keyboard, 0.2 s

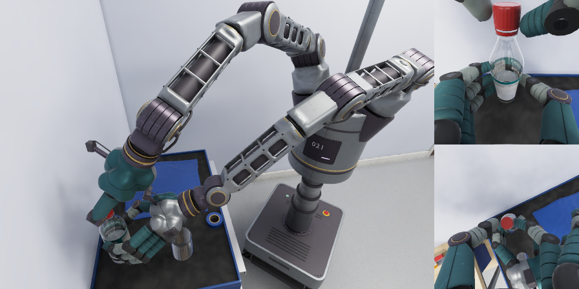R -299 588 454, -52 85 -1, 22 14 97, 40, tips 0 -35 232, 37 161 209, 0 33 234, -37 162 209. L -295 732 459, -88 43 -19, -21 0 98, 66, tips 0 48 231, 37 -43 233, 0 -46 234, -37 -43 233. Camera 834, 1 61 79, 100 -2 0

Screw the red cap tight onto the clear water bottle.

R> d1 w1 q8 index 0 2 -1 L> d1 s1 x15
